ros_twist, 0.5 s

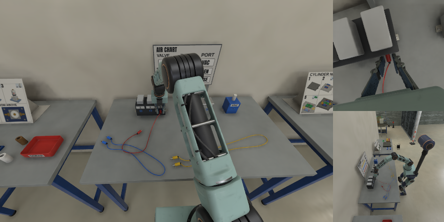R 670 152 68, 23 0 -97, 1 -100 0, 27. Base. Head -2 43. Camera 3 132 686, 73 -3 -68, -3 -100 0

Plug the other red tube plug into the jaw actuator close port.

twist: {linear: {x: -0.028, y: 0.003, z: 0.042}, angular: {x: 0.00, y: 0.00, z: -0.02}}
gripper: {position: 0.028}
cmd_vel: {linear: {x: 0.000, y: 0.000}, angular: {z: 0.000}}
head: {pan: 0.00, tilt: 0.00}
